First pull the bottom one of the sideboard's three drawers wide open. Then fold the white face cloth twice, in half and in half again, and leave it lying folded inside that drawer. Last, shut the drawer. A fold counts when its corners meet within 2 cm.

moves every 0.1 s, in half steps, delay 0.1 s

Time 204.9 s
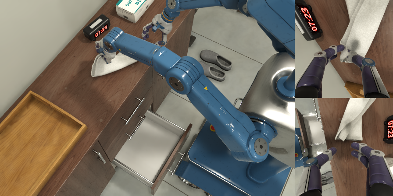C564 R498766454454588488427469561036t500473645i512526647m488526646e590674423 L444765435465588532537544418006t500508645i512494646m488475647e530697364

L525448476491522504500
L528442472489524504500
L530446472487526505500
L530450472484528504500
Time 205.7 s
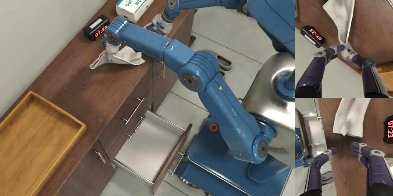C564 R498766454454588488427469561036t500473645i512526647m488526646e590674423 L454744424471592527498527404007t500508645i512494646m488475647e539680357

L531462473486528503500
L531462473486528503500
L528464479488526502500
L525470482490524502500
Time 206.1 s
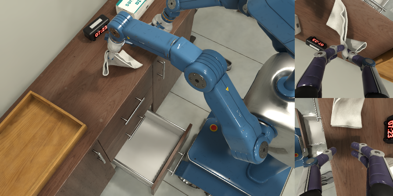C564 R498766454453588488427469561036t500473645i512526647m488526646e590674423 L459736419474594523477518404007t500508645i512494646m488475647e543675354

L520476484492520501500
L515484488494512500500i500506497
L510490492496506500500
hold
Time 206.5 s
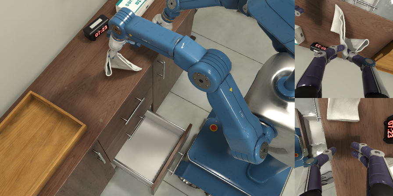C564 R498766454454588488427469561036t500473645i512526647m488526646e590674423 L462732417475595521468513406007t500509645i512494646m488475647e545673353

hold
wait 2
L507498497
hold
hold
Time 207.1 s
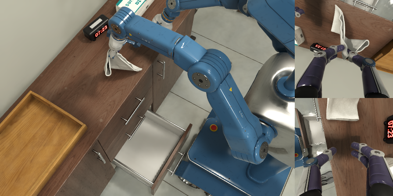C564 R498766454454588488427469561036t500473645i512526647m488526646e590674423 L462732417476595521468513406007t500509645i512494646m488475647e545673353

hold
hold
hold
hold
L498510494502498499500
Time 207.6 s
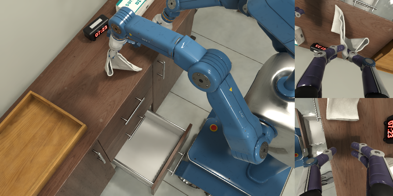C564 R498766454454588488427469561036t500473645i512526647m488526646e590674423 L462732417476595521468513406007t500509645i512494646m488475647e545673353

L492522490501494497500
L485534489498488494500
L480540486498486494500
L478546483498484494500
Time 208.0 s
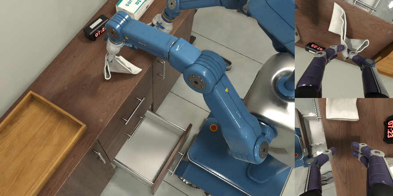C564 R498766454453588488427469561036t500473645i512526647m488526646e590674423 L459738415478596519474513404007t500509645i512494646m488475647e541675353

L477548479497480493500
L477546474497478493500
L480548469498478494500i500506497
L483546466500478494500
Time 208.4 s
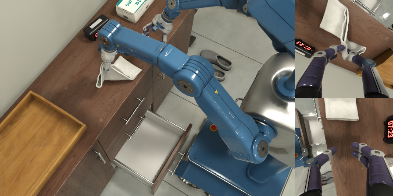C564 R498766454453588488427469561036t500473645i512526647m488526646e590674423 L452748411481597514489512401007t500508645i512494646m488475647e534682354

L486542463500476494500
L490542461499474492500
L493542458499472492500
L499538458499472492500i500506496
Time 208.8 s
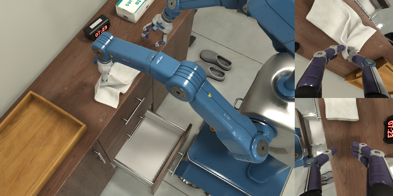C564 R498766454453588488427469561036t500473645i512526647m488526646e590674423 L448758404484598510509512401006t500508645i512494646m488475647e529686352

L503536458500472494500
L508534459500472494500
L510532460500472494500i500507496
L512534459500472494500
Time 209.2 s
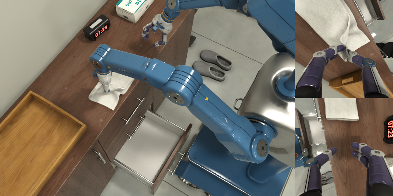C564 R498766454453588488427469561036t500473645i512526647m488526646e590674423 L448766395488599507530510405006t500508645i512494645m488475647e526686349

L514534463500476494500
L511528468499480496500
L508520476499486498500i500507496
L508510486
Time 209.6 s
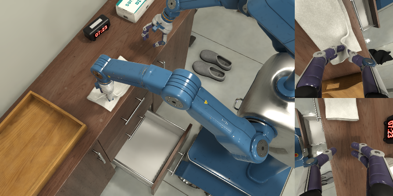C564 R498766454454588488427469561036t500473645i512526647m488526646e590674423 L450774388491599505546509412006t500508645i512494645m488475647e525686345

L506502493500498500500
hold
hold
L506498498500506500500
L507500497498512501500
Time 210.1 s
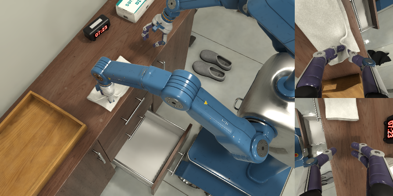C564 R498766454453588488427469561036t500473645i512526647m488526646e590674423 L450775387491599505548508412006t500508645i512494645m488475647e525685344

L508502499498518501500
L510502498498520501500
L510502498498522501500i500508496
L510500498498522501500
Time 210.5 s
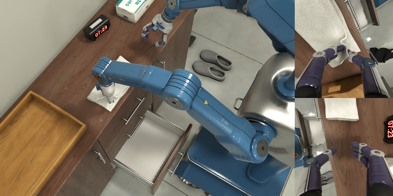C564 R498766454453588488427469561036t500473645i512526647m488526646e590674423 L451775387492600505537507407006t500508645i512494645m488475647e525685345

L510500498498522501500
L510500498498522501500
L508502499497522499500
L508502499497522499500
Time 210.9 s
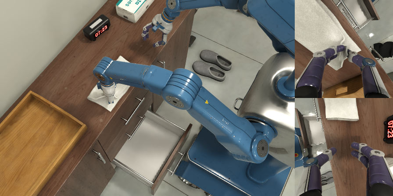C564 R498766454454588488427469561036t500473645i512526647m488526646e590674423 L453776388492600504521506402006t500508645i512494645m488475647e525685345

L510502498498522501500
L510502498498522501500
L510502498498522501500
L508502499498522501500
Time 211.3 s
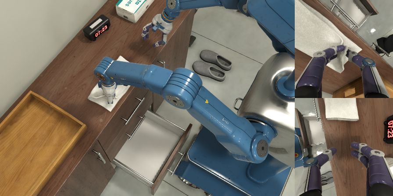C564 R498766454454588488427469561036t500473645i512526647m488526646e590674423 L454777388493600504504504400007t500509645i512494645m488475647e526685345

L508502499498522501500
L508502499497520499500
L508502499497520499500
L507502497498522501500
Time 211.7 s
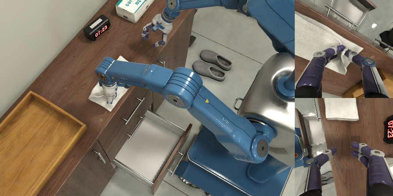C564 R498766454454588488427469561036t500473645i512526647m488526646e590674423 L455778388494600503488503401007t500509645i512494645m488475647e526685346

L507502497498522501500
L509502496498522501500
L510504498497522499500
L508504499497522499500
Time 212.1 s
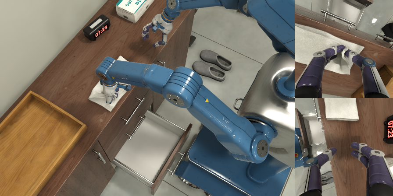C564 R498766454453588488427469561036t500473645i512526647m488526646e590674423 L456779388494600503471501404007t500509645i512494645m488475647e526685346

L506504498499518498500
L506502498500514500500
L505498496500508500500
hold
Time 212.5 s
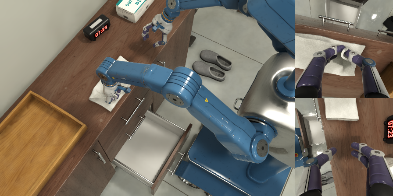C564 R498766454454588488427469561036t500473645i512526647m488526646e590674423 L456780389496600502458500409007t500509645i512495645m488475647e526686347

hold
hold
Lt500509500i500489502m500507500
L503496497t500525500i500473502m500496500
L502494495t500528499i500468501
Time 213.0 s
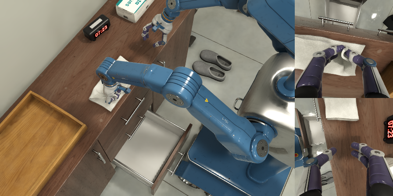C564 R498766454454588488427469561036t500473645i512526647m488526646e590674423 L456780389496600502457500410019t500518645i512485646m488478647e526686347

L502494493t500515500i500482501m500493500
L501492491t500502500i500496500
L501490491i500503500
L499484492500504500500t500497500
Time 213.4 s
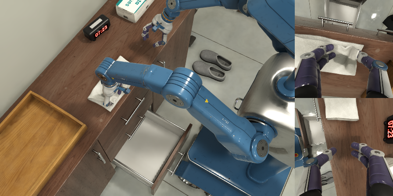C564 R498766454454588488427469561036t500473645i512526647m488526646e590674423 L456778387496600502457500410045t500532645i512469647m488471647e526685346

L495476491502506499500i500502500
L485468493506508498500
L474466495507510497500
L461476500507510495500
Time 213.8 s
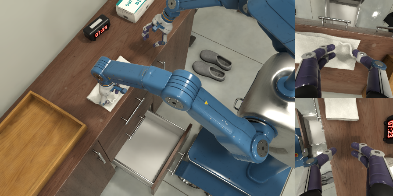C564 R498766454453588488427469561036t500473645i512526647m488526646e590674423 L453773387497600505453503412043t500531645i512471646m488471647e525685344

L456486504505510496500
L470494501504506499500
hold
hold
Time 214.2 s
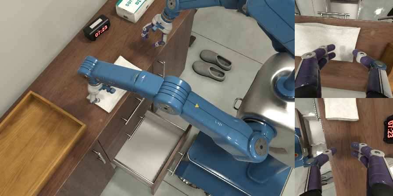C564 R498767454454588488427469561036t500473645i512526647m488526646e590674423 L445771388500600509448508415042t500530645i512471647m488471647e519693344

hold
R535498502501500497500 L516498509501472497500
R567500509502498493500 L527498522500444496500
R590498511501496491500 L537494531500426496500
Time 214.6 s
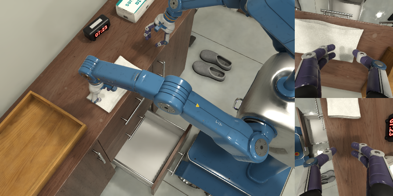C564 R502767455455589489426470561036t500473645i512526647m488526646e591673423 L446771389500600509461509408042t500530645i512471647m488471647e519693344

R599498514500496489500 L541492534500416496500
R601498513499498487500 L539496536500412496500
R599500512499498487500 L538498537500412496500
R601500513501496487500 L536498538500410496500
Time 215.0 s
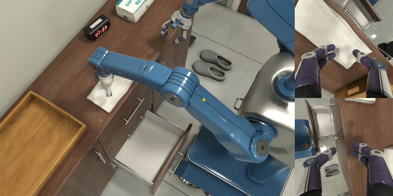C564 R523767458462592488423476559036t500473645i512526647m488526646e602665426 L453770398498600508523508403042t500530645i512471647m488471647e524689349

R600498515501496487500 L536498538500410496500
R602498515501498487500 L535498540501408497500
R593498514502498489500 L535500540502412499500
R580498512502498489500 L533502541502410499500
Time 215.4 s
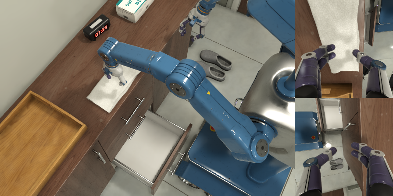C564 R544767461470594487420482557036t500473645i512526647m488526646e618660434 L460770407496600506578507438042t500530645i512471647m488471647e529688355

R564498510 L530504540503410501500
R536498505502500493500 L528506539503410501500
R516498502 L528506539503410503500
L526508539503410503500
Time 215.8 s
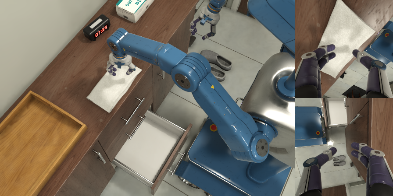C564 R555767463474596487418486556036t500473645i512526647m488526646e631659441 L465771417491600502599509510042t500530645i512471647m488471647e535691364

L525506538504412505500
L528506539503414507500
L528508541503418507500
L527510537503438507500
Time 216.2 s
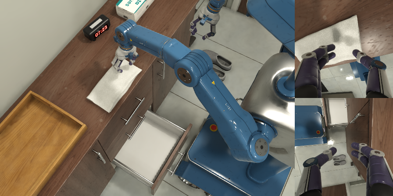C564 R555767463475596488418486556036t500473645i512526647m488526646e630659441 L469773426487599497578512562042t500530645i512471647m488471647e537695370

L525510531502460506500
L519504516501478504500
hold
hold
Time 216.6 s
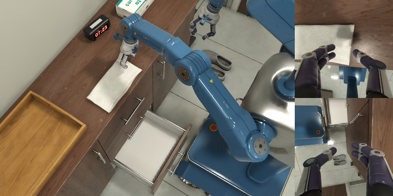C564 R555767463475596488418486556036t500473645i512526647m488526646e630659441 L471775433485599494557514581042t500530645i512471647m488471647e538703375

hold
hold
L511500494
R505498502
